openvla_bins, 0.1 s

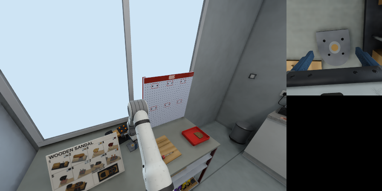R -98 448 917, 0 90 44, -56 -36 75, 110. Base. Camera 843, 0 -90 -43

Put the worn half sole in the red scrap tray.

128 134 131 128 126 127 255 128 128 128
